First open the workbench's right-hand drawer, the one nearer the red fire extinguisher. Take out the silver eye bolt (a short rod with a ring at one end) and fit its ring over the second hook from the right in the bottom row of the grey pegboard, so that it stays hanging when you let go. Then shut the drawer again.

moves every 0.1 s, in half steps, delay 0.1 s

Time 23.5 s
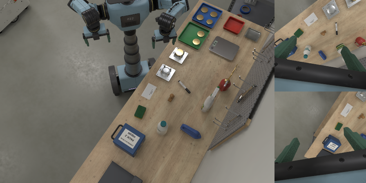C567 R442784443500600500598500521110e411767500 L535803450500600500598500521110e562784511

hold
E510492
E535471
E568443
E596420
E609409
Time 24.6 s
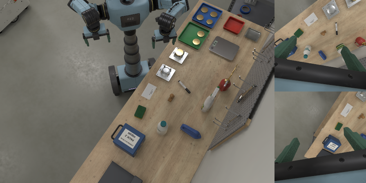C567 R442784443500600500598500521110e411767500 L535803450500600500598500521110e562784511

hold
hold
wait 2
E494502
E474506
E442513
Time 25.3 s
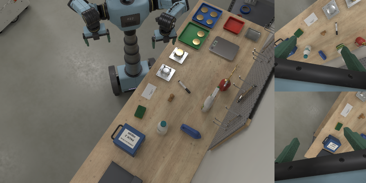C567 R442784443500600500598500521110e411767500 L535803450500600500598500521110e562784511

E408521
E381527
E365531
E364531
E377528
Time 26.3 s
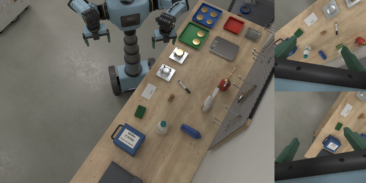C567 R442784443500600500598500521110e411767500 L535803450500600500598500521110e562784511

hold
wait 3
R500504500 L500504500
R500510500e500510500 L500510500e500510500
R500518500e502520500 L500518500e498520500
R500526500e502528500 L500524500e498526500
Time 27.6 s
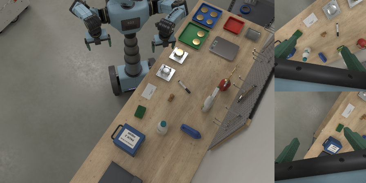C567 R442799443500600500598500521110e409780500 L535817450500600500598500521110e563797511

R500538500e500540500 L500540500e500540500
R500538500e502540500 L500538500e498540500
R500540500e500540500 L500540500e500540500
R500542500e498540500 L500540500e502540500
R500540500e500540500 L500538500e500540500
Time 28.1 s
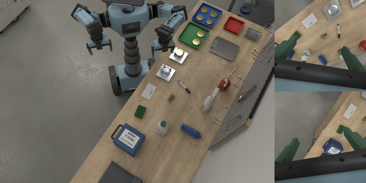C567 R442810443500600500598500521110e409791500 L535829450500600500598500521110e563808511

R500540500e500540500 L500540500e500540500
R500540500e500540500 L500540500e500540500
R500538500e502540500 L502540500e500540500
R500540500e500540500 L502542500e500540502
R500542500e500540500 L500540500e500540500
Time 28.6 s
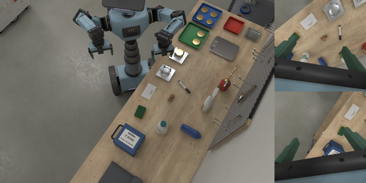C567 R442821443500600500598500521110e409802500 L535840450500600500598500521110e563819511

R500540500e500540500 L498538500e500540500
R500538500e502540500 L498538500e498538500
R500540500e500540500 L500542500e500540500
R500540500e500540500 L502540500e500540500
R500538500e500540500 L500538500e500540500
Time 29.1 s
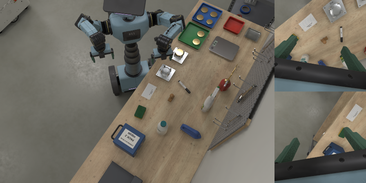C567 R442832443500600500598500521110e409813500 L535851450500600500598500521110e563830511

R500540500e500540500 L500538500e500540500
R500538500e502540500 L500538500e500540500
R500538500e500540500 L500540500e500540500
R500540500e500540500 L500540500e500540500
R500540500e500540500 L500540500e500540500
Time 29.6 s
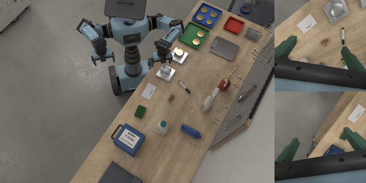C567 R442843443500600500598500521110e409824500 L535862450500600500598500521110e563841511

R500540500e500540500 L500540500e500540500
R500540500e500540500 L500540500e500540500
R500540500e500540500 L500538500e500540500
R500538500e500540500 L500538500e500538500
R500538500e500540500 L500540500e500538500
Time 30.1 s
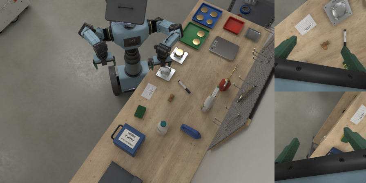C567 R442854443500600500598500521110e409835500 L535873450500600500598500521110e563852511

R500538500e502540500 L500538500e498538500
R500534500e506540499 L500532500e494538501
R500526500e510538498 L500524500e492534499
R500516500e508526499 L500518500e494522501
R500510500e502512500 L500510500e498510500
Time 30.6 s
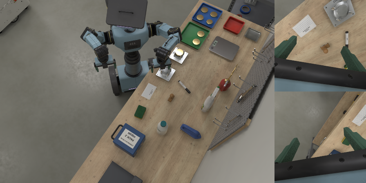C567 R442861443500600500598500521110e411844499 L535881450500600500598500521110e561861511

R500504500
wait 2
L500502500
hold
R499512494503504493500
R499534484509514482500e463522474
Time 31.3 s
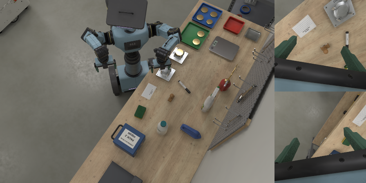C567 R442862443501600500598499521110e410845499 L535881450500600500598500521110e562861511

R498548478516520475500e447538460
R496550476518522473500e444544459
R498546478518524475500e452542465
R503544479518524477500
R502544477518524477500
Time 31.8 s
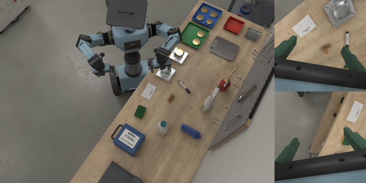C567 R442874437524596512597476499110e397855489 L535881450500600500598500521110e562861511

R500542478521524478500
R498538478521524480500
R500538478521524480500
R501538480523524480500e472542478
R499536480523524482500e476542478
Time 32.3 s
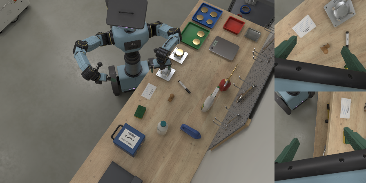C567 R442885431547586522587460471110e390865483 L535881450500600500598500521110e562861511

R498534478524524484500
R501532480524524484500
R501532480526524484500
R499534480526524486500
R499534480526524488500
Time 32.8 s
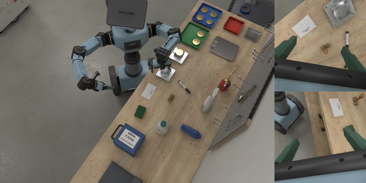C567 R441895425565571528570458443110e385875479 L535881450500600500598500521110e562861511

R499530484526524488500e478538489
R499528484526524488500
R497530482528524487500
R499530480528524487460
R497530480528522487460
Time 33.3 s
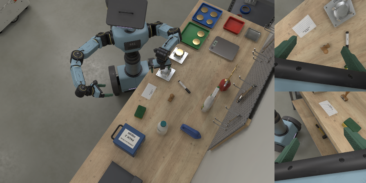C567 R441903420579555527550469419109e380884477 L535881450500600500598500521110e562861511

R495530481529522489460
R496532478529522489471
R497532480529522489500
R497530480529522489500
R497528480529520489500
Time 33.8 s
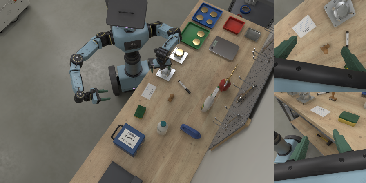C567 R440912415590538522528489405060e377893476 L535881450500600500598500521110e562861511

R497528480531520489500
R497530480531520491500
R495530483531520491500
R497530480531520491500e494518501
R496530478531520489500e496518501
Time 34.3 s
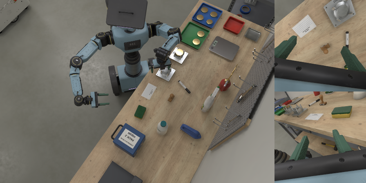C567 R439920409596524514510516402060e375899475 L535881450500600500598500521110e562861511

R496528478531520489500
R494530477531520491500
R496530476531520491500
R496528478531518489500
R497528480531518489500
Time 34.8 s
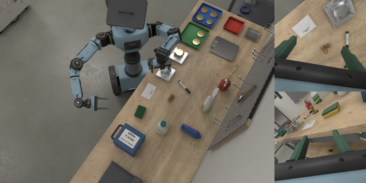C567 R438928403599512501495544410060e374906475 L535881450500600500598500521110e561861511

R497530480533518490500
R497530482533518490500
R495530481531518489500
R494530479531518489500
R496530476533518488500
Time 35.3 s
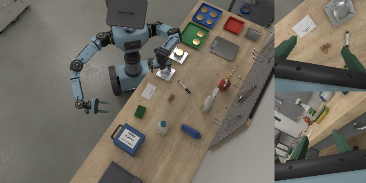C567 R437936398599503486488570429060e372911476 L535881450500600500598500521110e561861511

R496530476533518488500
R494530479533518488500e498508500
R492530479531520489500
R492532479531518489500
R492532477530518487500
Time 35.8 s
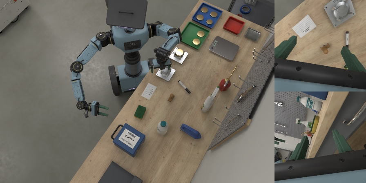C567 R435944392595499469487589456060e372915476 L535881450500600500598500521110e562861511

R492530477530518487500
R493524483525514490500
hold
R500502498502502500500
hold
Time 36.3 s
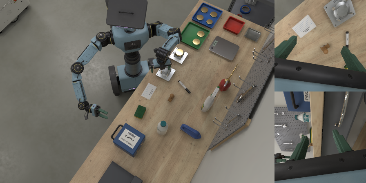C567 R434950388591498459491597476060e372917476 L535881450500600500598500521110e562861511

R500500500
R500504500 L500504500
R500518500e502514498 L500516500e500518500
R500534500e502532498 L500534500e500534500
R500548500e502544500 L500548500e504544499
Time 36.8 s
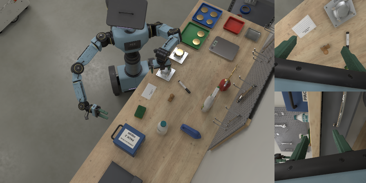C567 R434954388591498458491597476060e372921476 L535885450500600500598500521110e562865511

R500548500e502546500 L500550500e506544501
R502546500e502544500 L500546500e504542501
R500540500e500540500 L500540500e500540500
R500536500e498536500 L500534500e498538500
R500524500e496530503 L500524500e490534500
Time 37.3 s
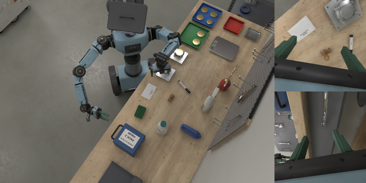C567 R434966388591498458491597476060e373933476 L535897450500600500598500521110e563876511

R500510500 L500510500e492518499
Le496504501
R500498500
hold
L500502500
R502502498502500500500
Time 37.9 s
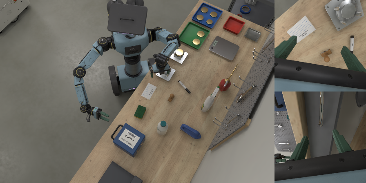C567 R434967387591498458491597476060e372935476 L535898450500600500598500521110e562879511

R506502489506502497500
R511502480509506494500
R517502469515510493500
R520500460519512493500
R524500460521512490500
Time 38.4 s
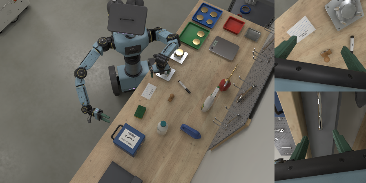C567 R437968382589499454494599485060e377936473 L535898450500600500598500521110e562879511

R526500463521512490500
R529500465517510493500
R529500467512508496500
R531500468
R534500470
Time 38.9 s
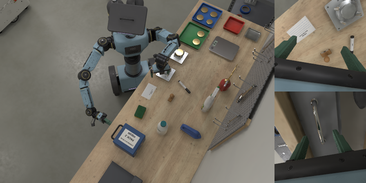C567 R444968372584500446500600501060e386937468 L535898450500600500598500521110e562879511

R536500472
R534500474
R527500479
R520500487
R509502494
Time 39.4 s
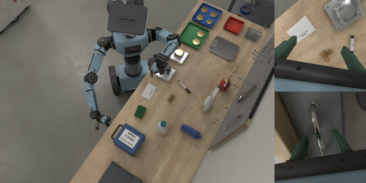C567 R453967365584501446500600500060e398941464 L535898450500600500598500521110e562879511

hold
hold
hold
R500500500500500500460
R500500500500500500460
R500500500500500500460
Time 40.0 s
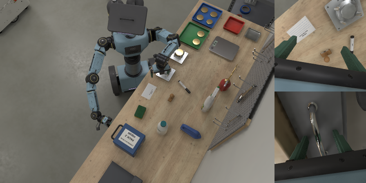C567 R453968365584500446500600500048e399942464 L535898450500600500598500521110e562879511

R500500500500500500460
hold
hold
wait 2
R498502500
R493502505
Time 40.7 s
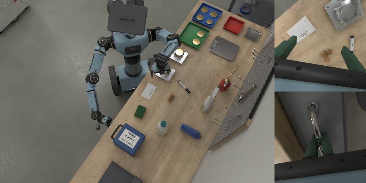C567 R453967365584500446500600500011e399941464 L535898450500600500598500521110e562879511

R486502511
R476502516
R467502524e457482511
R460504529
R459504531
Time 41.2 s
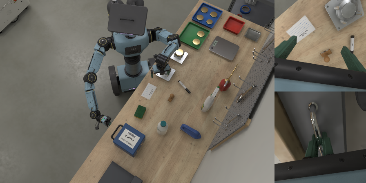C567 R449967368584500445500600500011e392939466 L535899450500600500598500521110e562879511

R464502528
R469502523
R473502523
R472502525
R470502525500498498500
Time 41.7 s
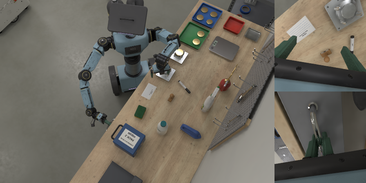C567 R441967373584501445500600500011e382936470 L535899450500600500598500521110e562879511

R470502527
R470502525
R472504525
R472504525
R472504525
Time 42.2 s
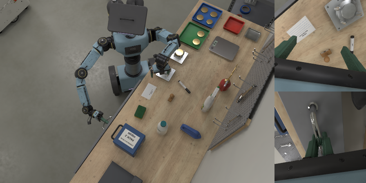C567 R433967378584500445500600500011e374935474 L535899450500600500598500521110e562879511

R470504525
R469506523
R469506523
R470506525
R468506526
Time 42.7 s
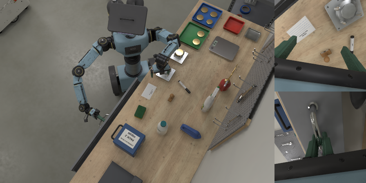C567 R425967383584500445500600500011e368934479 L535899450500600500598500521110e562879511

R468506526
R468506528
R470506525
R470504525
R469504523
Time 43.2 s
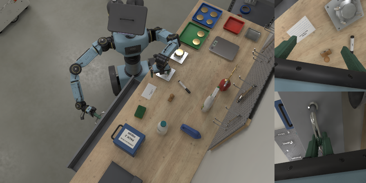C567 R418967388584500445500600500011e363934484 L535899450500600500598500521110e562879511

R470504525
R470504525
R470504525
R468504526
R468504526
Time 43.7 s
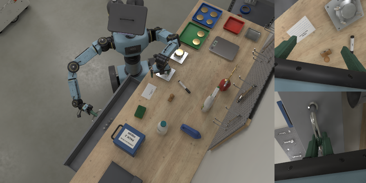C567 R410967393584500445500600500011e358933489 L535899450500600500598500521110e562879511

R472504525
R479506520
R487506516e488510516
hold
hold
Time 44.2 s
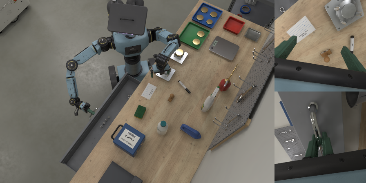C567 R405967396584500446500600500011e355934493 L535899450500600500598500521110e562879511

R497506509
hold
R495506509500500500504
R492506512
R486504514
R479504520
R476504524
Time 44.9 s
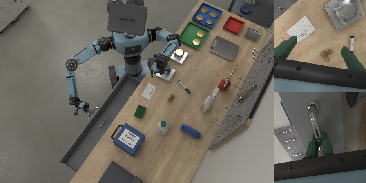C567 R403967397584500445500600500011e354934494 L535899450500600500598500521110e562879511

R474506525
R476506524
R476506524
R476506524
R474506525
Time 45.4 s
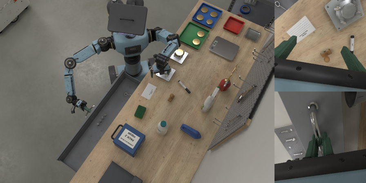C567 R397967401584499445500600500011e351934499 L535899450500600500598500521110e562879511

R476506524
R477506522
R481506519
R481506519
R481506519
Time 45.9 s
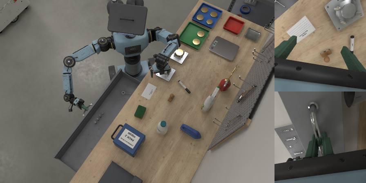C567 R391967405584499445501600500011e349934502 L535899450500600500598500521110e562879511

R481506519
R483506517
R487504516
R488504516
hold
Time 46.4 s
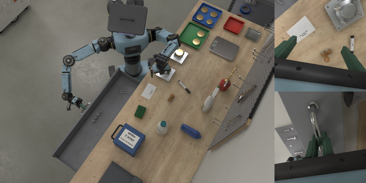C567 R388967407584499445500600500011e348934504 L535899450500600500598500521110e562879511

R498504511
hold
hold
R499504508500498500534
hold
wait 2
